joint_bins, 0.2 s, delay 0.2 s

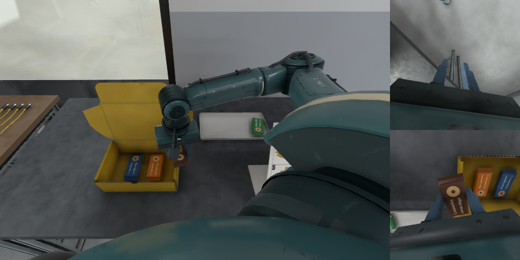R joints 74 59 -88 125 72 -86 93, 372 -225 130, 6 -4 -100, 44 90 0, 47. L joints 103 73 -110 125 89 -82 51, 360 301 185, 0 0 -100, 0 100 0, 30. Torso joints 442. Base. Head -40 46. Camera 91 -52 571, 53 -45 -72, -65 -76 0

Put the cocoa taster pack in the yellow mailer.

131 93 127 91 124 126 142 85 128 128 128 128 128 128 128 69 128 128 128 128 128 128
